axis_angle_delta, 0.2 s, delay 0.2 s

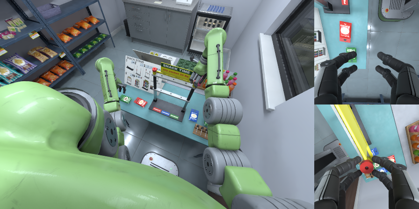R 617 -13 415, 0 0 -100, 91 -42 0, 23, tips 18 -19 146, 18 19 147, -18 20 146, -18 -19 147. L 405 464 288, 0 0 -100, -100 0 0, 45, tips 18 31 146, 18 -30 146, -18 -30 146, -18 30 146. Base. Camera 96 29 908, 47 21 -86, 40 -92 0

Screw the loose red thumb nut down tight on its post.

right position: 0.0 0.1 0.1; rotation: 0.01 0.01 1.00 35.6; index: 0.0 0.0 0.0; middle: 0.0 0.0 0.0; ring: 0.0 0.0 0.0
left position: 0.0 0.0 0.0; rotation: -0.03 1.00 0.04 0.1; gripper: 4.5; thumb: 0.0 0.0 0.0; index: 0.0 0.0 0.0; middle: 0.0 0.0 0.0; ring: 0.0 -0.1 0.0
base: 0.0 0.0 0.0
